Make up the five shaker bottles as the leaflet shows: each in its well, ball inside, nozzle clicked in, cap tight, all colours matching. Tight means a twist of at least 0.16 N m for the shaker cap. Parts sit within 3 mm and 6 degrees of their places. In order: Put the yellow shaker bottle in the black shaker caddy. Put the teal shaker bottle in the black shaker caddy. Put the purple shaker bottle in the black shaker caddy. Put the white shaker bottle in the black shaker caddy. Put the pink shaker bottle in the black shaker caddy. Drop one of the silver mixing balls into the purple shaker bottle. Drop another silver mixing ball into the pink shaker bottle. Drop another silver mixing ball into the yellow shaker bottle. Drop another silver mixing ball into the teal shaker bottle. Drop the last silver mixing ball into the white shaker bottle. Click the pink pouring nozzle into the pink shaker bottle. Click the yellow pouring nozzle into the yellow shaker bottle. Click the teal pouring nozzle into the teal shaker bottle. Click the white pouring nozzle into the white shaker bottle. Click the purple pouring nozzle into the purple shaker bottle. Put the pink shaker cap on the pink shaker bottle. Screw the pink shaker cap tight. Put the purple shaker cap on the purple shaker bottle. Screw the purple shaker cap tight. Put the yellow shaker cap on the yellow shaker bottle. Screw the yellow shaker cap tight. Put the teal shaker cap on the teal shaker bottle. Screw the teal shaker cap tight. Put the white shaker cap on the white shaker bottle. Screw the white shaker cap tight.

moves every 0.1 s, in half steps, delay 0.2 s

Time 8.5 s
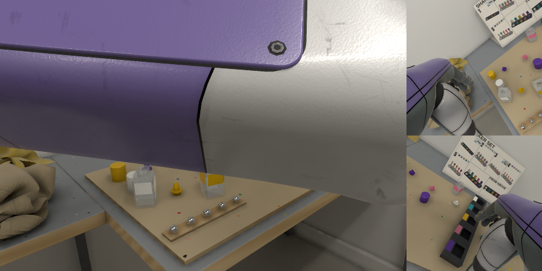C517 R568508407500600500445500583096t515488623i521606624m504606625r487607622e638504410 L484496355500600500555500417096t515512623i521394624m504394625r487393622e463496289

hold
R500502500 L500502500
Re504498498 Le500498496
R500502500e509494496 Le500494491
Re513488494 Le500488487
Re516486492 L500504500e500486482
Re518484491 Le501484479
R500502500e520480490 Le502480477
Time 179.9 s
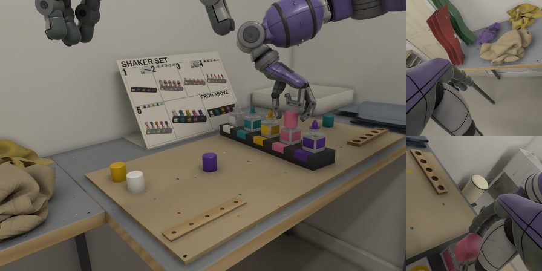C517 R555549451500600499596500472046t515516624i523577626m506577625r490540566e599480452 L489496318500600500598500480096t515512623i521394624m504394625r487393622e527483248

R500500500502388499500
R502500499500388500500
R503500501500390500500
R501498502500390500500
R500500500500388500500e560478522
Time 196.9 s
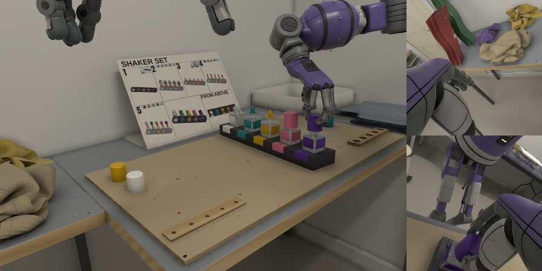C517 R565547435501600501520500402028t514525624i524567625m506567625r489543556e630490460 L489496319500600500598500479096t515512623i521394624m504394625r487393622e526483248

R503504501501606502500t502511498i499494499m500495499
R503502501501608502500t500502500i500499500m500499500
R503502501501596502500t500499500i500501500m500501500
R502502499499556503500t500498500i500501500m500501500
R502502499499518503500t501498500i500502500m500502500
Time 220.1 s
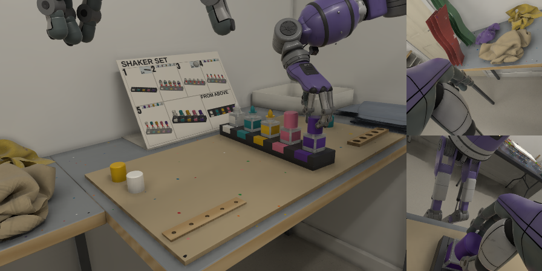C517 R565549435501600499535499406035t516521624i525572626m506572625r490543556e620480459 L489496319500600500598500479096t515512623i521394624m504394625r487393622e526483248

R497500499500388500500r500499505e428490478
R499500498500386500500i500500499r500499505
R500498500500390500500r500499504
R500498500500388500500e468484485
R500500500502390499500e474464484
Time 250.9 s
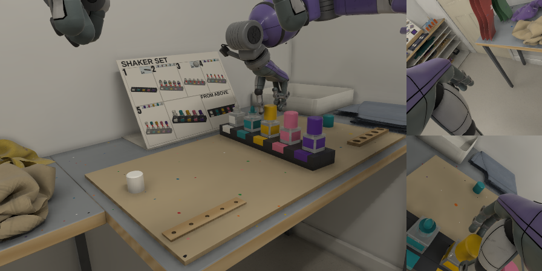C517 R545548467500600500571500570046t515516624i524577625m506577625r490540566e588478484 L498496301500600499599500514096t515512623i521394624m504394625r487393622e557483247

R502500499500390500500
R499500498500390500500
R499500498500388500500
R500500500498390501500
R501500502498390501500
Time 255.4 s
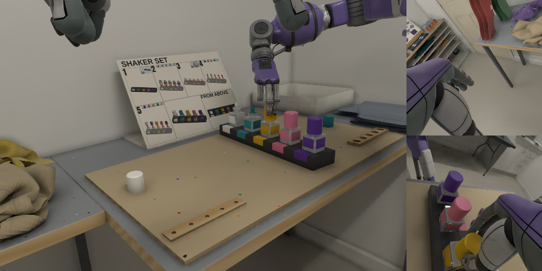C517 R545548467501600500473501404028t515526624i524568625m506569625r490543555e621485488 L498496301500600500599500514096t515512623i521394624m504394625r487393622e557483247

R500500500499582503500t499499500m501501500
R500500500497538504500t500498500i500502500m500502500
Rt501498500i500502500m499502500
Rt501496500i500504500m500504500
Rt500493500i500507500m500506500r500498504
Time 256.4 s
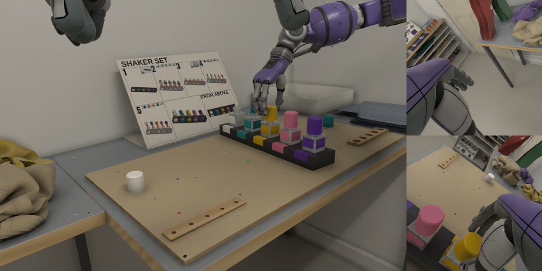C517 R545548467500600499419499441046t515516625i524577626m507577626r490540562e635485486 L498496301500600500599500514096t515512623i521394624m504394625r487393622e557483247

R498502501500400500500
R497500499498390501500
R499500498500386500500e394490508
R499500498500388500500
R498498501502388499500
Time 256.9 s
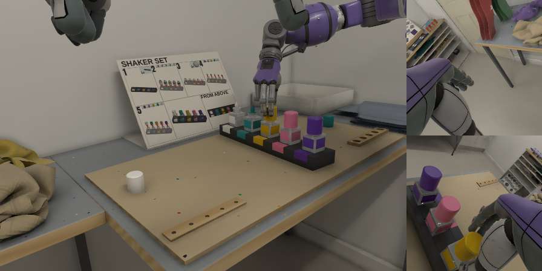C517 R545549467499600500478499402046t515516625i524577626m507577626r490540566e615484489 L498496301500600499599500514096t515512623i521394624m504394625r487393622e557483247

R499502498501388497500
R499500498502390499500e416492484
R501500497502386499500
R502498499502388499500
R501500497502386499500e452488484
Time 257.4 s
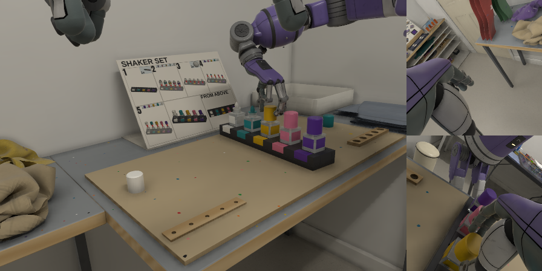C517 R545548467499600499569500428046t515516625i524577626m507577626r490540566e593482486 L498496301500600499599500514096t515512623i521394624m504394625r487393622e557483247

R500500500502388499500
R500500500502388499500
R500500500502388499500e488478495
R500500500501388502500
R500500500501388502500e513480503
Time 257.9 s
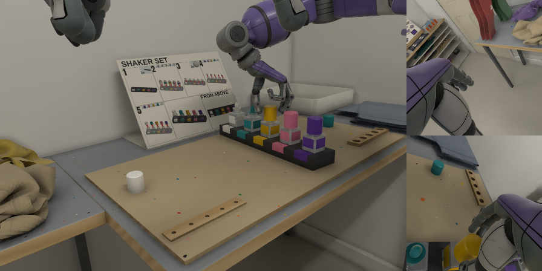C517 R545548467500600499598500520046t515516625i524577626m507577626r490540566e585479483 L498496301500600499599500514096t515512623i521394624m504394625r487393622e557483247

R500500500500388500500
R500500500500388500500
R502502499500390500500
R500500500500390500500
R500500500500390500500
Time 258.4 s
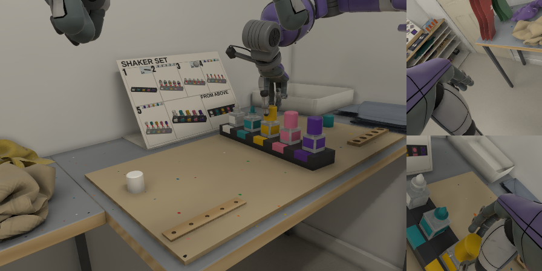C517 R545548467500600499536501593046t515516625i524577626m507577626r490540566e594477486 L498496301500600500599500514096t515512623i521394624m504394625r487393622e558483247

R500500500501388502500
R501500502499388503500
R501500502498388501500
R501500502498388501500t500501500i499499500m500499500
R503502501499394503500t500507500i499493500m500493500
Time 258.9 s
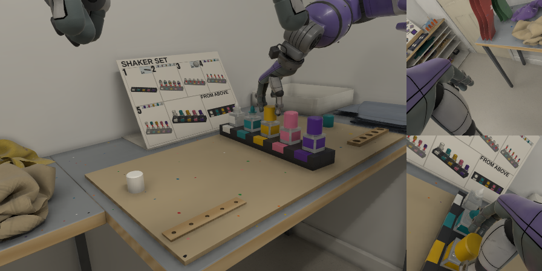C517 R545548467501600500441501581046t515516625i524577626m507577626r490540566e624485488 L498496301500600500599500514096t515512623i521394624m504394625r487393622e558483247

R504502503499396503500t500512500i500488500m500488500
R500498504499418503500t500512500i500488500m500488500e543486488 Le499500498
R498496505497454504500t500501499i500500499m500500499
Rt501508498i499499499m500499498r500500498
Rt501515496i499496498m499496497r500500497
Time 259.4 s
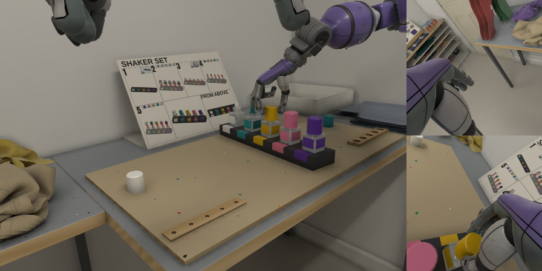C517 R545548467501600501400500509030t515523625i524568626m507569627r490540566e641486484 L498496301500600500599500514096t515512623i521394624m504394625r487393622e558483247

Rt501516496i499493498m499493497
Rt501517496i499489498m499489497r500500497
Rr500500497
R500500500500512500500
R500502500499542498500t501517495i499491498m500492497r500500497
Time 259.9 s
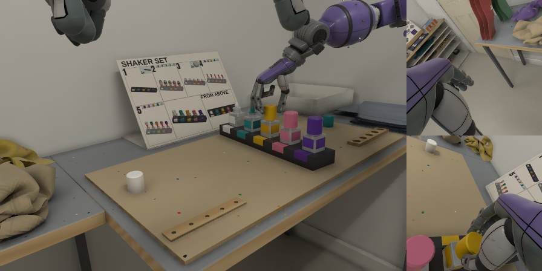C517 R545548467500600500400500507028t515526624i524569625m506569625r490540562e641486484 L498496301500600500599500514096t515512623i521394624m504394625r487393622e558482247

R500502500499572498500
R498502501502594499500
R498500501502606499500r500501498
R497500499500610500500
R497500499502612499500
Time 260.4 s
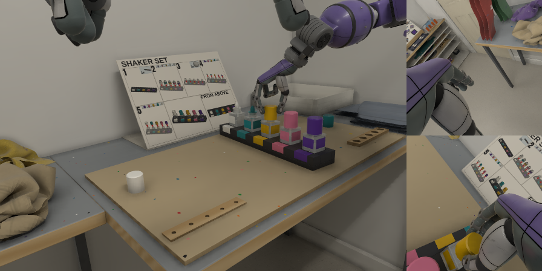C517 R545549467500600499418501557028t514525624i524568625m506569625r490540559e630486487 L498496301500600499599500514096t515512623i521394624m504394625r487393622e558482247

R497502499502612499500r500501499e362486502
R498500501501614497500
R501500502501612497500
R501502497500612496500r500501499
R501502497500612496500e420486477
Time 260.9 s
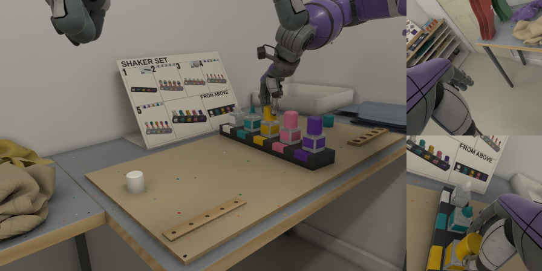C517 R545549467499600499503501600028t514525624i524568625m506569625r490542556e599483487 L498496301500600499599500514096t515512623i521394624m504394625r487393622e558482247

R499502498500612496500e430464477
R500500500501612497500
R500500500500612500500e475494490
R501500502500614500500
R500498500499610498500
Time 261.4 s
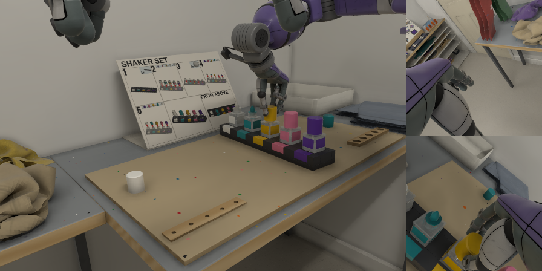C517 R545549467500600500586500551028t514525624i524568625m506569625r490543556e585480483 L498496301500600499599500514096t515512623i521394624m504394625r487393622e558482247

R500498500497614499500
R500500500498612501500
R501500502500612500500e538504514
R501498502500610500500
R500498500500608500500t504517495i498491497
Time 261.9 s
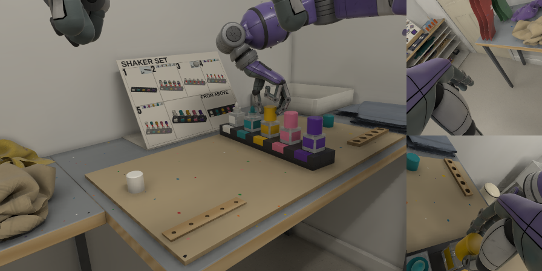C517 R545549467500600500589500455028t514525624i524568625m506569625r490543556e590482485 L498496301500600500599500514096t515512623i521394624m504394625r487393622e558482247

R500500500500610500500
R502502499500610500500
R502502499501612502500
R502500499501610502500
R500500500499610503500t503516496i499492498m501493498
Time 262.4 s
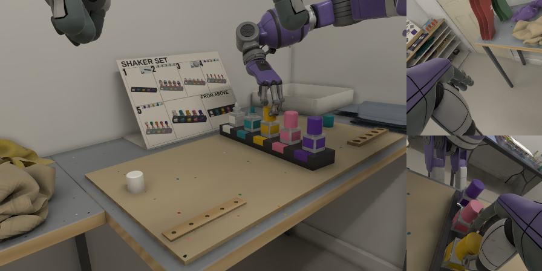C517 R545549467501600500511500401028t515525624i524568625m506569625r490543556e610484489 L498496301500600500599500514096t515512623i521394624m504394625r487393622e558483247

R500500500499612503500t501507498i499496499m500497499
R503500501501610502500t500499500i500501500m499500500
R502498499501578502500t500499500m499501500
R501498497499536503500t500499500i500502500m500502500
Rt500498500i500502500m500502500
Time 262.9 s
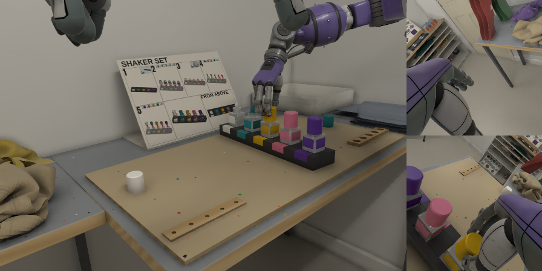C517 R545549467501600500424501435031t514524624i524569625m505570625r490543556e633485486 L498496301500600500599500514096t515512623i521394624m504394625r487393622e558483247

R500502500t500496500i500504500m500504500
Rt501494500i500506500m501506500r500498504
Rr500497506
Rr500497507
R500502500r500499506
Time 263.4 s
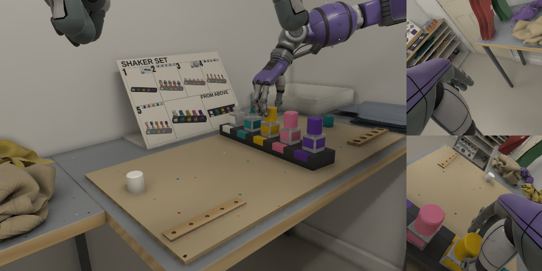C517 R545549467500600499419499441042t515519624i524575625m506575625r490542558e634485486 L498496301500600499599500514096t515512623i521394624m504394625r487393622e558483247

Ri500501500
Rr500501503
hold
hold
R502500499502460499500
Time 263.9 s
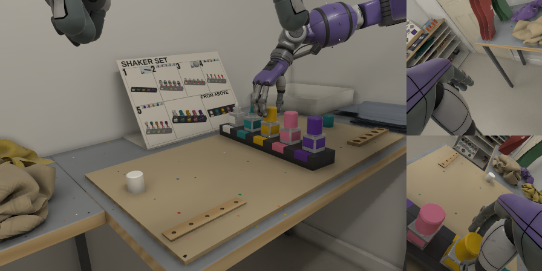C517 R545549467500600499419500441045t515517624i524577625m506577625r490540566e634485486 L498496301500600500599500514096t515512623i521394624m504394625r487393622e558483247

R502500499502416499500
R498500501500392500500
R498500501498388501500
R499500498498390501500e395494505
R501500497500386500500
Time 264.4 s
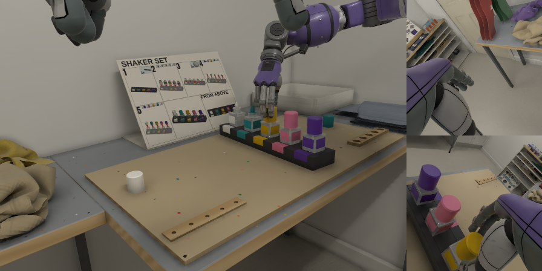C517 R545550467500600500473500404045t515517624i524577625m506577625r490540566e619485489 L498496301500600499599500514096t515512623i521394624m504394625r487393622e558483247

R498498501502386499500
R500500500501390497500e411492486
R500498500502386499500
R500498500502386499500
R497498499502388499500
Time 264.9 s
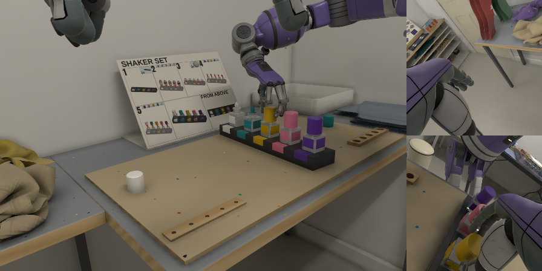C517 R545549467499600499566500425045t515517624i524577625m506577625r490540566e596483486 L498496301500600499599500514096t515512623i521394624m504394625r487393622e558483247

R498500501502386499500e452490484
R498500501502388499500
R498498501502388499500e474476488
R500498500502388499500
R500498500500388500500e502480499
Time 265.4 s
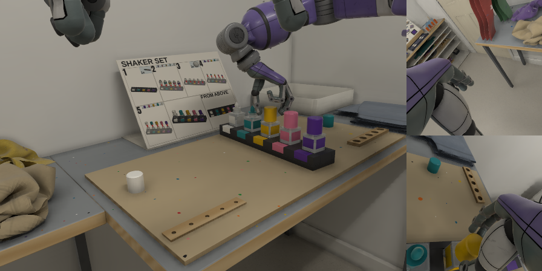C517 R545549467500600499599500515045t515517624i524577625m506577625r490540566e585481483 L498496301500600499599500514096t515512623i521394624m504394625r487393622e558482247

R502502499500388500500
R502500499501388502500
R502500499500390500500
R500500500500390500500
R500500500500390500500
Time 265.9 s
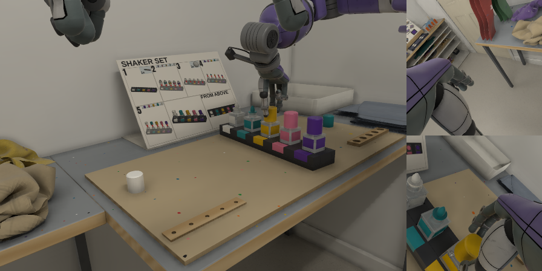C517 R545549467500600500540500592045t515517624i524577625m506577625r490540566e592478485 L498496301500600500599500514096t515512623i521394624m504394625r487393622e558482247

R500500500500388500500
R500498500499390503500
R501500502499388503500
R503500501498390501500
R503500501498392501500t500502500i500498500m500498500
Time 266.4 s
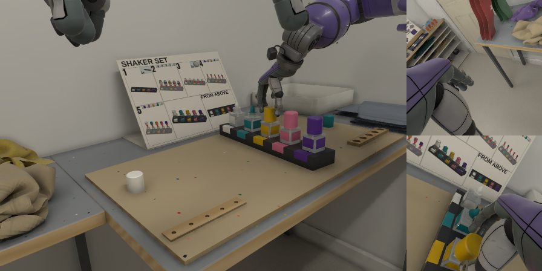C517 R545549467501600499453501588045t515517624i524577625m506577625r490540566e612482489 L498496301500600500599500514096t515512623i521394624m504394625r487393622e558482247

R503500501498396501500t500507500i500493500m500492500
R501500502499398503500t500511500i500488500m500488500e569496481 Le499500498
R500498504497426504500t500510500i500489500m500489500
R498498505497466504500t500499500i500501500m500501500
Rt500506498i499500499m500500498r500500498
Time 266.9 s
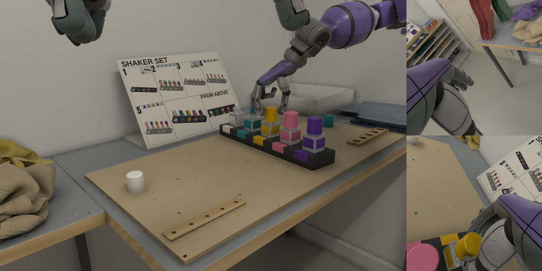C517 R545549467501600501401501515031t515523624i524569625m506569626r490540566e639487485 L498496301500600500599500514096t515512623i521394624m504394625r487393622e558482247

Rt501514496i499497498m500497497r500500497
Rt501516496i499493498m500493497
Rt501515496i499491498m500490497r500500497
Rr500500497
R500500500499522498500
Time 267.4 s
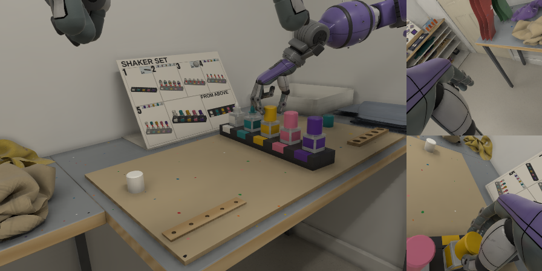C517 R545549467500600500400500507029t516525623i524570625m506569624r490541563e641486484 L498496301500600500599500514096t515512623i521394624m504394625r487393622e558482247

R500500500499556498500t500515497r500500497
R500500500502584499500m499492498
R499500498502598499500
R497500499502604499500t503516496r500501498
R496500500502604499500
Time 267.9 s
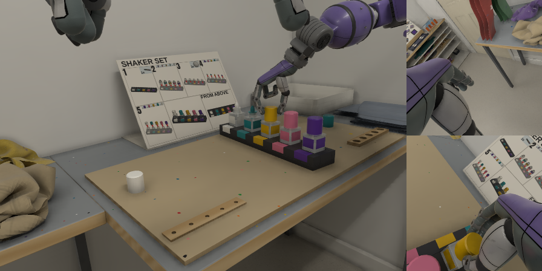C517 R545549467501600499417501556029t513525624i524569625m506569625r490541559e633486487 L498496301500600499599500514096t515512623i521394624m504394625r487393622e558482247

R498500501502604499500
R498500501502604499500r500501498e377488499
R498500501502606499500
R499500503501606497500
R500500500501606497500
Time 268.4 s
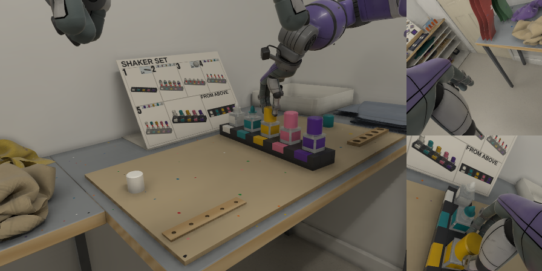C517 R545549467499600499494501600029t514525624i524569625m506569625r490542556e604484488 L498496301500600499599500514096t515512623i521394624m504394625r487393622e558482247

R500500500501604497500e428484480
R500502500501604497500e437466480 Le498506501
R500500500501604497500
R500500500499602498500e470492488
R501502502499588498500
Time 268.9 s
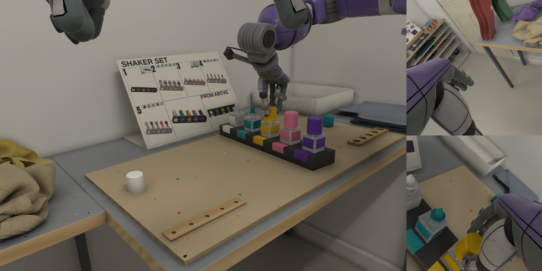C517 R545549467499600500577500564029t514525624i524569625m505569625r490542556e587480484 L498496301500600499599500514096t515512623i521394624m504394625r487393622e557483247

R501500502499576498500
R502500499499572498500
R502502499500570500500
R502502499500570500500t506516496r500501500
R502502499500570500500
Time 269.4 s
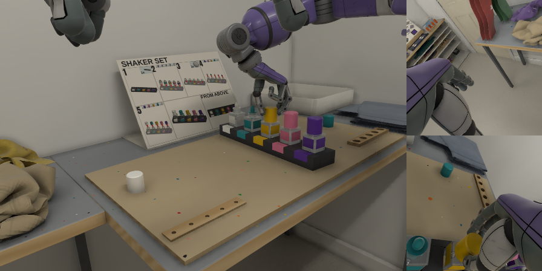C517 R545549467500600500600500498028t512525624i524568625m506569625r490542556e586482483 L498496301500600499599500514096t515512623i521394624m504394625r487393622e557483247

R503500501500572500500e524498508
R503500501500564500500t510516496m500492497
R500500500500478500500
Rt513516496m500491497
hold
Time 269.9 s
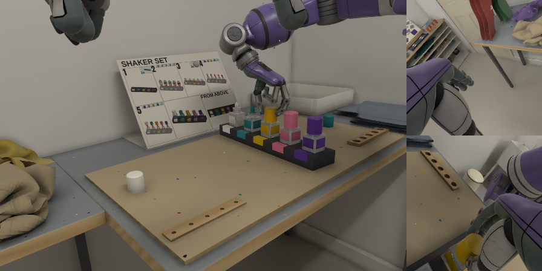C517 R545549467500600500592500460028t510526623i524567625m506569625r490543556e589482484 L498496301500600499599500514096t515512623i521394624m504394625r487393622e558482247

hold
Rt506516496i498492498m500493498
Rt503509498i499495499m500496499
R500500500t500501500i500499500m500499500
R500498500t500499500i500501500m500501500
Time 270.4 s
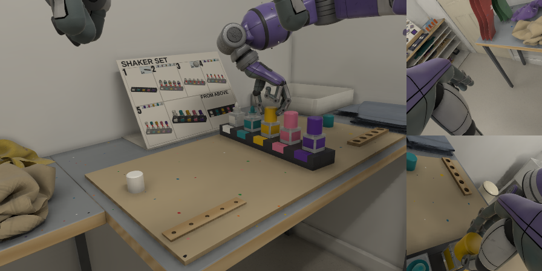C517 R545549467500600500596500471029t515525624i524569625m506568625r490543556e587482484 L498496301500600500599500514096t515512623i521394624m504394625r487393622e558482247

Rt501499500i500502500m500502500
Rt501499500i500503500m500502500
R500498500t501498500i500503500m500503500
R501486502t500493500i500507500m500507500r500499503
R502462504i499506500m500507500r500499505
R507448514500492500500t500495500r500499505
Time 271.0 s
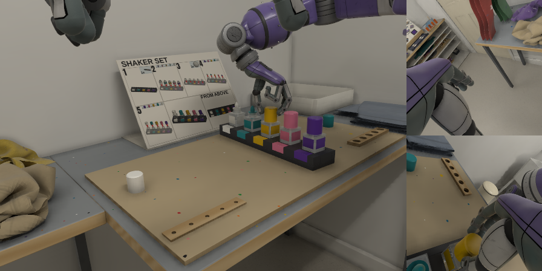C517 R545548467500600500596500471038t515521624i525574625m506573625r490543556e588481484 L498496301500600500599500514096t515512623i521394624m504394625r487393622e558482247

R522456536500478500500r500499505
R533474553500466500500r500499505e539488512
R541496560500460500500r500499504e539492512
R545512563500460500500r500499503e546500511
R548520561500460500500
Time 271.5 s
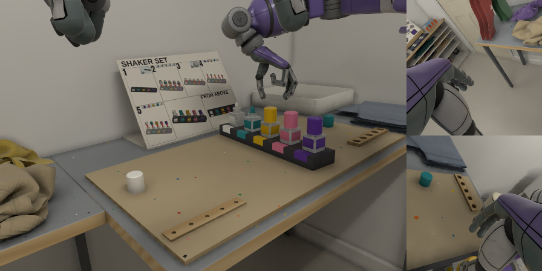C517 R551540477500600500600500491047t515516624i524578625m506578625r490541565e595478486 L498496301500600500599500514096t515512623i521394624m504394625r487393622e557483247

R551522557502462499500
R555524557502460499500
R560522557502460499500t500499500i500501500m501501500
R563522556500460500500
R567524549500462500500m500501500
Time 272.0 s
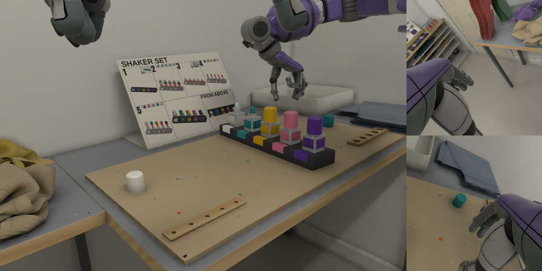C517 R565545492500600500596500527047t515516624i524578625m506578625r490540566e611482489 L498496301500600500599500514096t515512623i521394624m504394625r487393622e558482247

R568526542500462500500
R568528538502460499500
R567530536502460499500e590526480
R568530533500462500500e593520476
R567524527501462502500e592510470
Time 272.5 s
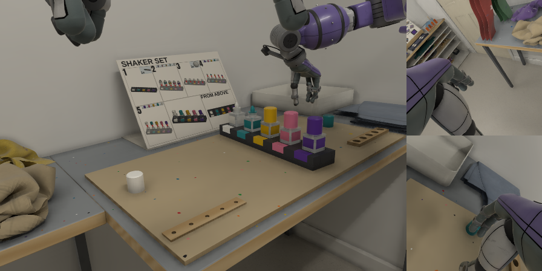C517 R580551502500600500583500556049t515515624i524579625m506579625r490540566e629486487 L498496301500600500599500514096t515512623i521394624m504394625r487393622e558482247

R572522524501460502500
R575522521500462500500
R568524515500468500500
R546528513e548498471
R521526507e519502488
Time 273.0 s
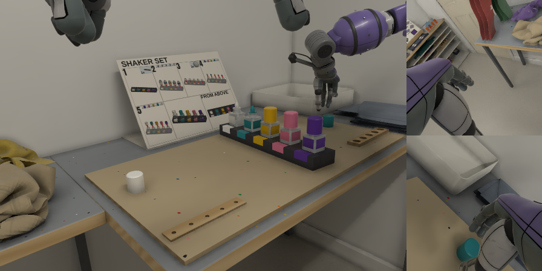C517 R600558509500600499557501582049t515515624i524579625m506579625r490540566e657488476 L498496301500600500599500514096t515512623i521394624m504394625r487393622e557483247

R507516505e505502497
hold
hold
hold
hold
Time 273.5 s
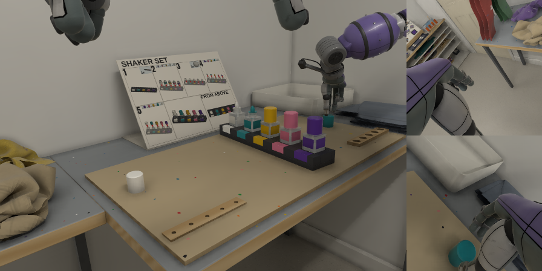C517 R603562510500600499556501583049t515515624i524579625m506579625r490540566e659488475 L498496301500600500599500514096t515512623i521394624m504394625r487393622e558483247

hold
R497500499
hold
R498500501
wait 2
R502510499
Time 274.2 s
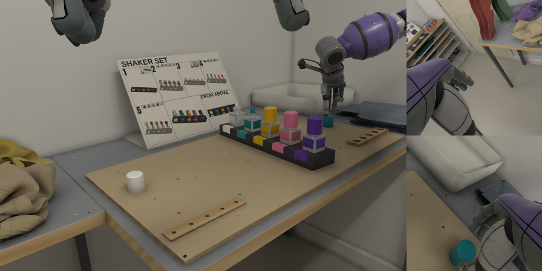C517 R603562510500600499556501583049t515515624i524579625m506579625r490540566e658488475 L498496301500600499599500514096t515512623i521394624m504394625r487393622e558483247

R501522497
R502528499
R502526499502500499500t500503500i500498500m500497500
R502518499t500509500i500492500m500492500
R502512499t500512500i500488500m500488500
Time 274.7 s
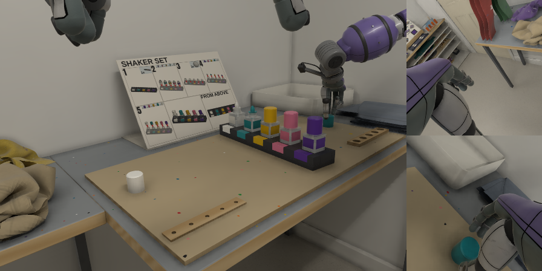C517 R603566510500600500556500583049t515515624i524579625m506579625r490540566e657488476 L498496301500600499599500514096t515512623i521394624m504394625r487393622e558483247

Rt500511500i500489500m500488500
Rt500499500i500501500m500499500
Rt501506498i499499499m500499498r500500499
Rt501514496i499496498m500496497r500500497
Rt501517495i499493498m500493497
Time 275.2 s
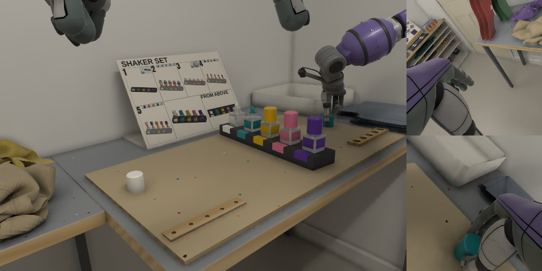C517 R603568510500600500556500583032t515523624i524570625m506569626r490540566e656488477 L498496301500600500599500514096t515512623i521394624m504394625r487393622e558483247

Rt501515497i499493499m500492498r500500497
R494486496t501515497i499491499m500491498r500500497e505504497
R483464493e505504497
R464452487500490500500t501515496r500500497e496500502
R442458478500476500500t501516496i499492498e483500511
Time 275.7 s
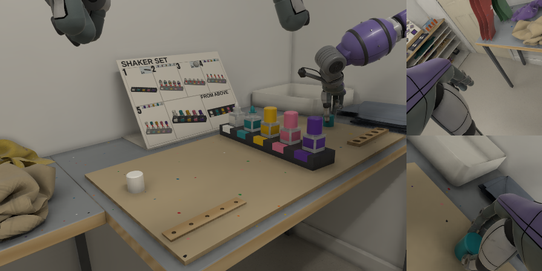C517 R603566510500600500556500583029t515526624i524569625m506569625r490540561e657488476 L498496301500600500599500514096t515512623i521394624m504394625r487393622e558482247

R427466469499466498500r500501497
R421466468500462500500
R428470467500462500500
R427470469500460500500t502516496r500501498
R423470471500460500500
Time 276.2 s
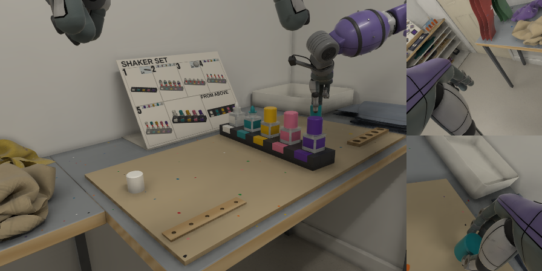C517 R588557504500600500537500593029t515525624i524569625m506569625r490541558e651488479 L498496301500600499599500514096t515512623i521394624m504394625r487393622e557483247

R421472472498462501500e462500519
R422470469498462501500e459502516
R425470470500460500500e458500514
R426470468500460500500
R428474467498462501500
